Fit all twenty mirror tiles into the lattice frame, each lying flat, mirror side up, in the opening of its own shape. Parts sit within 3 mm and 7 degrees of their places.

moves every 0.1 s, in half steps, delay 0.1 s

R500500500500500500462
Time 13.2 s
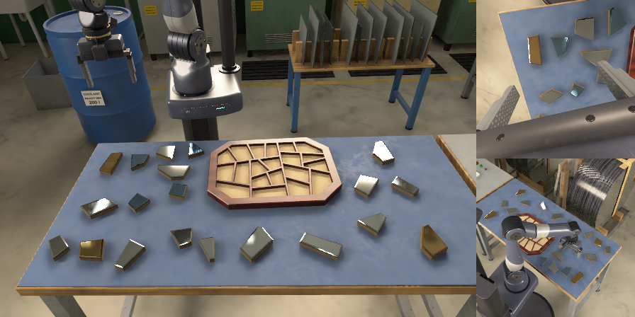C539 R408610476500600500599500514110e448519543

R500504500
R500510500500504500500
R502522502500506500500
R504532502500508500500
R504546502500512500500
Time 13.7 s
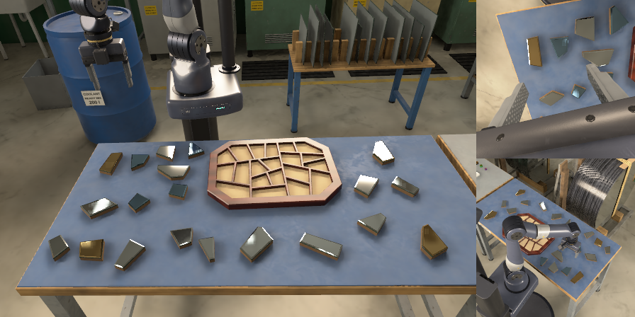C539 R408614476500600500599500511078e447519542

R504562504500514500500
R504572504500514500500
R504576504500514500500
R504582502500516500500
R504590504498516500500
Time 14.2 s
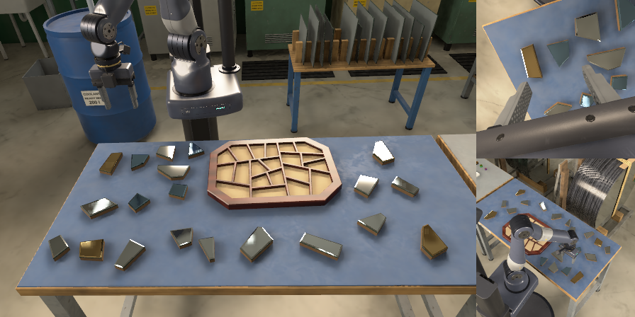C539 R409632477500600501600500498072e443520534

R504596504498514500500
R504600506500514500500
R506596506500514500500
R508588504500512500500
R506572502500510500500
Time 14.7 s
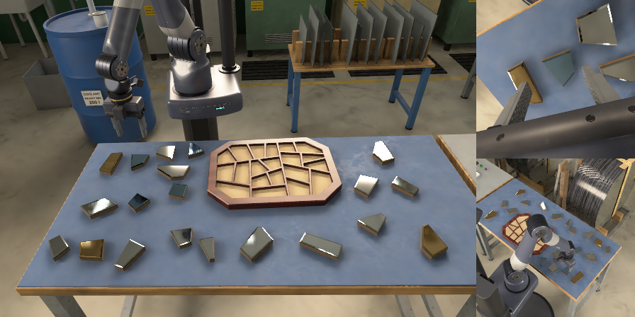C539 R410659478500600501599500484072e433527517

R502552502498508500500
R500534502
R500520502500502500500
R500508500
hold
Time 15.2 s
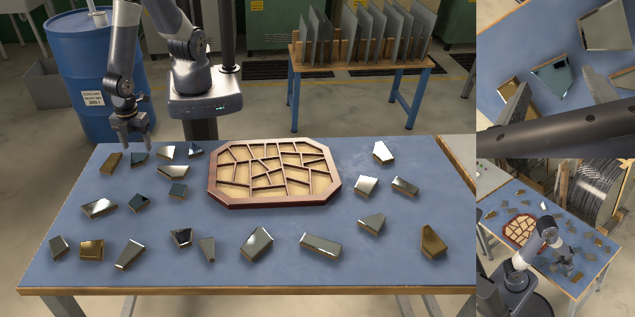C539 R411670478500600500598500479072e427534507

hold
hold
hold
R491500524
R482502547
R479502555500502500500
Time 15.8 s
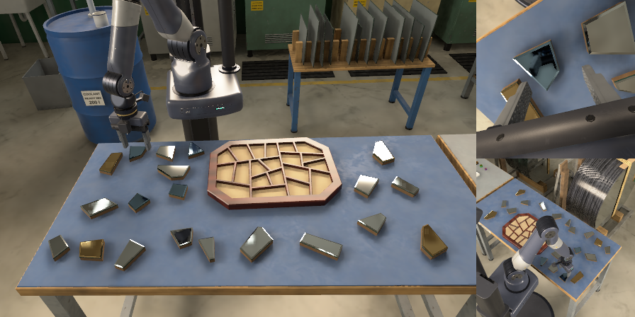C539 R410671481500600500598500479072e427534507

R481504553
R488510533
R497518512
R500524500500500502500
R500526498
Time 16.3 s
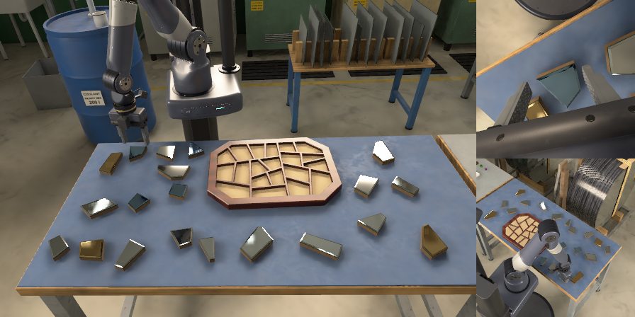C539 R406674490500600500598500478072e422534510

R500520498
R500514500
R500508500
hold
hold
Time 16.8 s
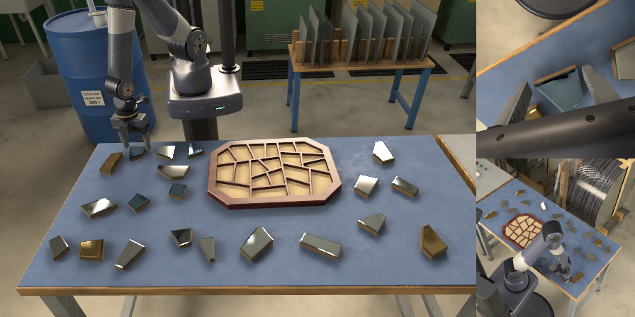C539 R406678490500600500598500478072e419537506

R500498500500500500478
hold
hold
R502500502
hold
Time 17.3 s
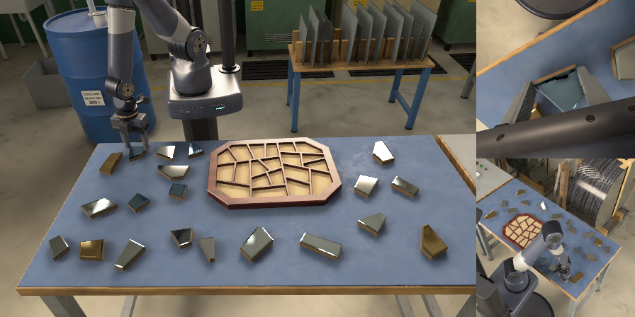C539 R406678490500600500598500478059e419537506

hold
hold
R500486502
R502468502500498500500
R510446497500490500500
R518432493500480500500
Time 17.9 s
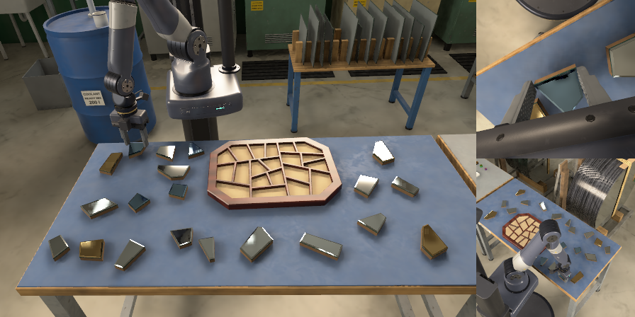C539 R407673490500600500598500480059e421535509

R528440491500468500500
R535460488500454498500
R547480484500440498500
R555494483500432500500
R559500483500428500500
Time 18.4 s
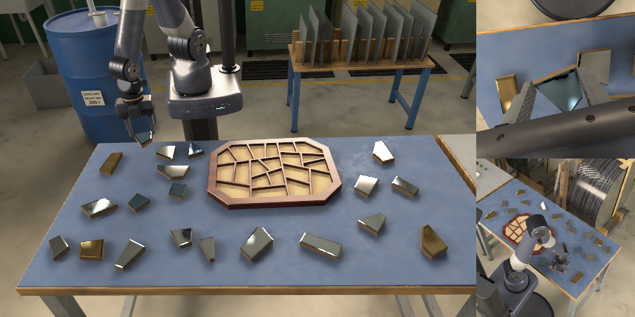C539 R417662486500600500598500522059e433527518

R559500481500428500500
R559500481500428498500
R559500481500428498500
R559498481498428498500
R559498481498428498500
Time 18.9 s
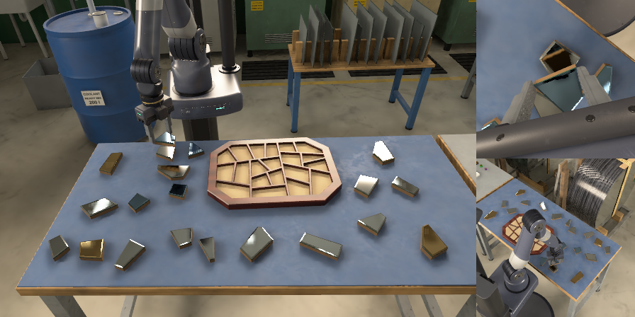C539 R433662481499600500561500579059e442526515

R559498483500428500500
R559500481500430500500
R559502481500430498500
R559502481500428498500
R559502481500428498500
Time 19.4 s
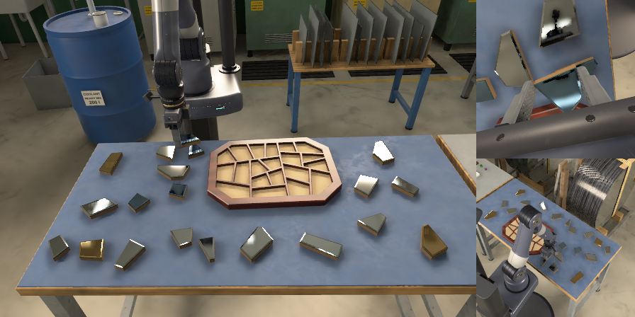C539 R450662476500600500497500600059e450527512

R557502483500428500500
R557500483500428500500
R557500481500428498500
R555502483500428498500
R555502485500430498500
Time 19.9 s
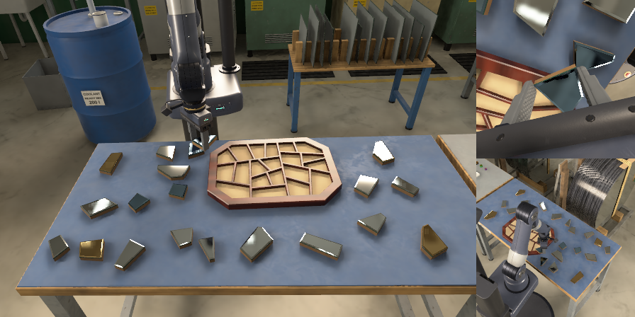C539 R466663471500600500433500574059e459529509

R555504483500430498500
R553506483500430500500
R549506485500436500500
R542508490500446498500
R530516492500460498500
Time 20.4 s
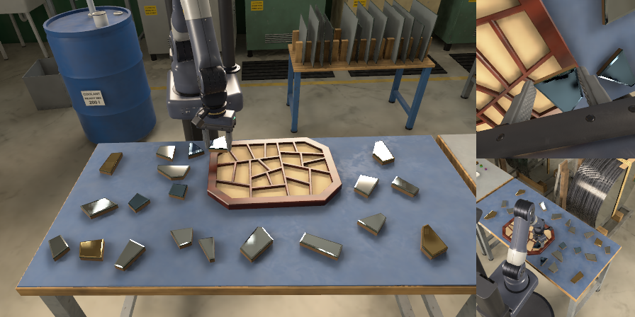C539 R480665466499600500402499519059e467532505

R522522493500470498500
R514522495500482500500
R508516498500490500500
R502508498
hold
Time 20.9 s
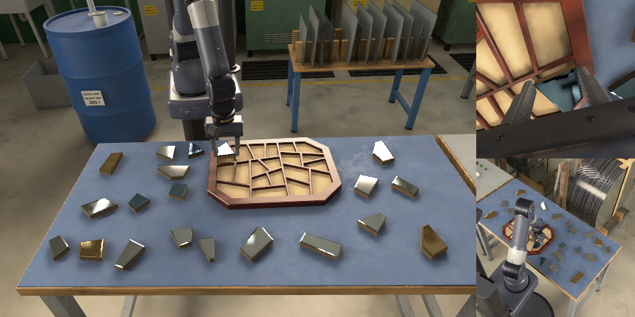C539 R485670465500600500400500498059e471536501

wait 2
R500498502
R500500502
R500506502
R500514504
R500516502
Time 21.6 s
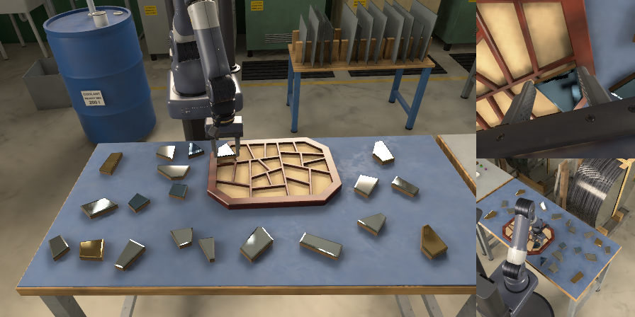C539 R485671465500600500400500498059e472536500

R498516500
R498514500
R500510502
hold
hold
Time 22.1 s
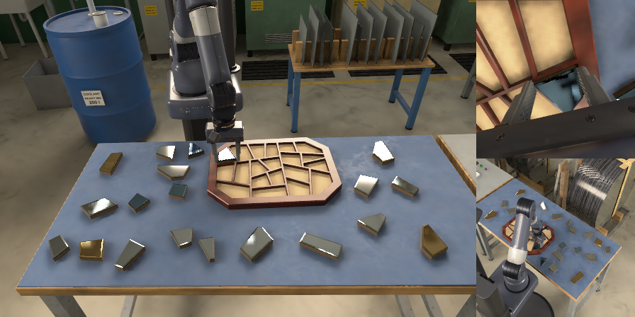C539 R485675465500600500400500498059e473539497

hold
R498500502500500500514
R498500502500500500507
hold
R500498500
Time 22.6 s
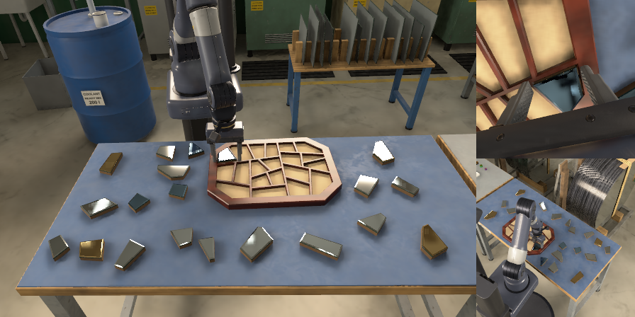C539 R485675465500600500400500499066e473539497

hold
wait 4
R496498502
hold
hold
hold
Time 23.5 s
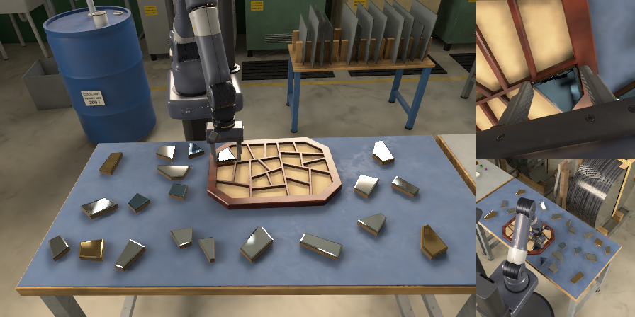C539 R485675465500600500400500499066e473539497

R500486502
R498472502500500500510
R492462504500508500500
R484460507500518500500
R474464509500532500500
R463474514500544500500
